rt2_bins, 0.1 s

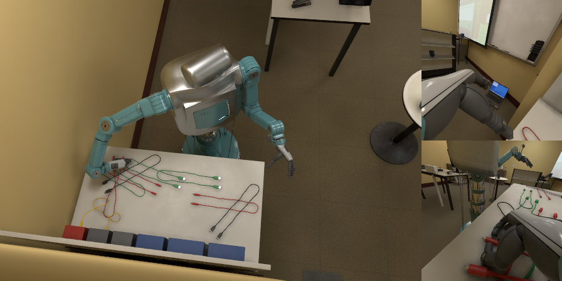R 58 -555 -2, -50 24 -83, 42 91 1, 10, tips 18 29 107, 18 64 107, 7 43 74. L 529 198 192, 53 -62 -58, -76 -65 0, 96, tips 15 12 123, 21 -106 124, 4 -106 125. Base. Camera 861 -245 1781, -37 11 -92, 39 92 -4

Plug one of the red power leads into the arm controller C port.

0 128 128 128 128 128 128 227 128 128 128 128 128 128 128 128 128 128 128 128 128 128 128 0 128 128 128 128 128 128 128 128 128 128 128 128
